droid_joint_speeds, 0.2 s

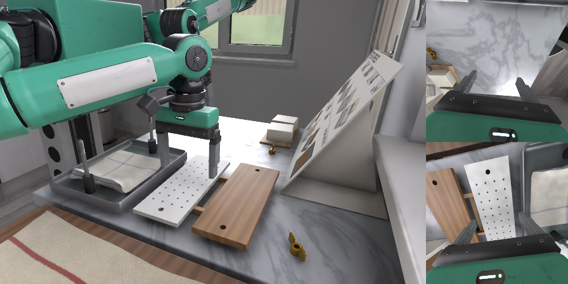R joints 71 48 -68 109 -100 101 -33, 553 -241 839, 0 0 -100, -100 -2 0, 98. L joints 111 10 -105 112 106 -89 0, 434 3 900, 4 28 -96, -99 12 0, 91. Torso joints 505. Base. Camera 793 -640 1089, -39 83 -39, 90 43 1

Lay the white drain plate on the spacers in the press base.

[-0.01, 0.01, 0.00, 0.00, 0.00, -0.01, -0.01, 0.11, -0.07, 0.68, -0.03, -0.01, -0.18, 0.10, -0.40, 0.17, 0.000, 0.000, 0.000, 0.00]
